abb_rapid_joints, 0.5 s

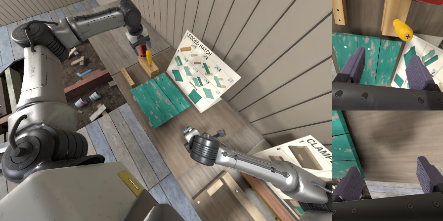R joints 79 23 -99 134 56 -83 -50, 337 -5 191, 25 19 -95, -24 -94 -25, 94. L joints 92 71 -93 89 88 -82 94, 534 504 273, 13 0 -99, 96 -26 13, 73. Torso joints 350. Base. Head 41 68. Camera 203 38 714, 28 25 -93, 66 -75 0
T_ROB_R: MoveAbsJ [79.2,22.7,-98.7,134.1,56.0,-83.2,-50.5], vmax, fine, tool0;
T_ROB_R: g_MoveTo 93.7;
T_ROB_L: MoveAbsJ [91.7,70.8,-92.8,89.4,88.0,-81.7,93.5], vmax, fine, tool0;
T_ROB_L: g_MoveTo 72.5;
Set_torso [350.4];
Set_base [0.0,0.0,0.0];
Set_head [41.2,67.8];

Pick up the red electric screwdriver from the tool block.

T_ROB_R: MoveAbsJ [79.4,22.7,-98.5,134.2,56.4,-83.3,-50.4], vmax, fine, tool0;
T_ROB_L: MoveAbsJ [90.9,55.2,-92.4,46.4,98.0,-90.5,65.9], vmax, fine, tool0;
T_ROB_L: g_MoveTo 66.0;
Set_torso [348.8];
Set_base [-0.1,0.0,0.0];
